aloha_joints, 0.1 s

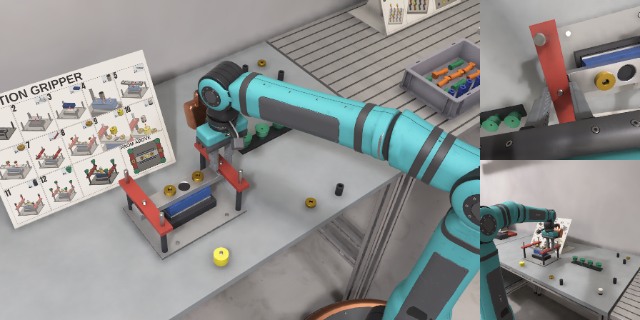R joints -18 -8 108 0 80 18, 543 161 110, 0 0 -100, 0 100 0, 30. Base. Camera -172 696 1031, 54 -45 -72, -60 -80 4
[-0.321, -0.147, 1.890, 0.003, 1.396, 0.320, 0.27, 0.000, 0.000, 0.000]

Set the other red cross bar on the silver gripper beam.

[-0.321, -0.146, 1.899, 0.003, 1.386, 0.320, 0.20, 0.000, 0.000, 0.000]
